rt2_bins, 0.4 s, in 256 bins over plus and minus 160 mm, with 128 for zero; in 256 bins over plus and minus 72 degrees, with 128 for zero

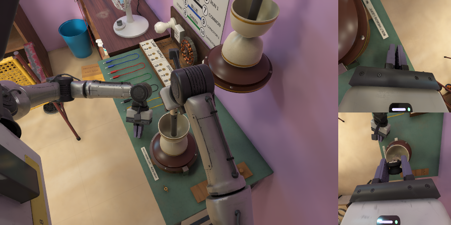R 481 103 351, 0 47 -88, 100 0 0, 31. L 378 226 41, -39 -55 -74, -81 58 0, 5. Base. Camera 308 -250 866, 23 52 -83, 90 -43 -2

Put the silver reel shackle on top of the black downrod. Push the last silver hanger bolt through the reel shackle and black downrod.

0 129 130 121 128 127 128 255 128 128 128 128 128 128 255 128 128 128
